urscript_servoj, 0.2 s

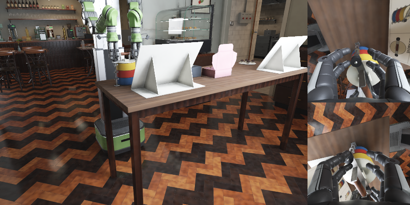R joints -1 12 42 56 125 142 -42, 577 -186 1000, 0 0 -100, -98 20 0, 38, tips 19 -28 146, 18 27 146, -18 27 146, -18 -24 146. L joints -24 29 28 45 133 129 -34, 586 -29 990, 0 0 -100, 98 -20 0, 40, tips 18 28 147, 18 -28 147, -18 -28 147, -18 28 146. Torso joints 829. Base. Camera 1823 -597 1160, -82 46 -34, 49 87 -2
servoj([-0.0259, 0.2112, 0.7395, 0.9720, 2.1772, 2.4722, -0.7364]) # right
rq_move(178) # right
set_thumb([0.019, -0.028, 0.146]) # right
set_index([0.018, 0.027, 0.146]) # right
set_middle([-0.018, 0.027, 0.146]) # right
set_ring([-0.018, -0.024, 0.146]) # right
servoj([-0.4237, 0.5122, 0.4973, 0.7896, 2.3283, 2.2525, -0.5884]) # left
rq_move(174) # left
set_thumb([0.018, 0.028, 0.147]) # left
set_index([0.018, -0.028, 0.147]) # left
set_middle([-0.018, -0.028, 0.147]) # left
set_ring([-0.018, 0.028, 0.146]) # left
set_torso([0.829])
set_base([0.000, 0.000, 0.0000])

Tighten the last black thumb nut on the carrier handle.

servoj([-0.0254, 0.2043, 0.7717, 0.9650, 2.1536, 2.5035, -0.7611]) # right
set_thumb([0.018, -0.028, 0.146]) # right
set_middle([-0.018, 0.026, 0.146]) # right
set_ring([-0.018, -0.027, 0.146]) # right
servoj([-0.4238, 0.5129, 0.4954, 0.7892, 2.3296, 2.2507, -0.5872]) # left
rq_move(173) # left
set_thumb([0.019, 0.029, 0.146]) # left
set_index([0.018, -0.028, 0.146]) # left
